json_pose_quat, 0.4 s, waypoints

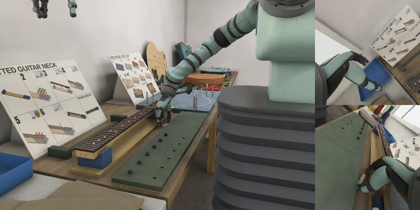R 399 -215 -1, -6 3 -100, 37 93 1, 28, tips 13 10 104, 13 65 105, 5 36 59. L 501 254 389, 0 0 -100, -100 0 0, 70, tips 12 2 105, 18 -80 105, 3 -81 105. Base. Camera 77 774 329, 32 -92 -24, -94 -33 0
{"right": {"position": [0.399, -0.215, -0.001], "rotation": [0.034, -0.186, -0.982, -0.010], "gripper": 0.028, "thumb": [0.013, 0.010, 0.104], "index": [0.013, 0.065, 0.105], "middle": [0.005, 0.036, 0.059]}, "left": {"position": [0.501, 0.254, 0.389], "rotation": [0.001, -0.706, 0.708, -0.002], "gripper": 0.070, "thumb": [0.012, 0.002, 0.105], "index": [0.018, -0.080, 0.105], "middle": [0.003, -0.081, 0.105]}, "base": [0.000, 0.000, 0.000]}

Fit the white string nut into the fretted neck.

{"right": {"position": [0.399, -0.213, -0.003], "rotation": [0.025, -0.155, -0.988, -0.013], "gripper": 0.026, "thumb": [0.013, 0.012, 0.104], "middle": [0.005, 0.036, 0.060]}, "left": {"index": [0.017, -0.080, 0.105]}}
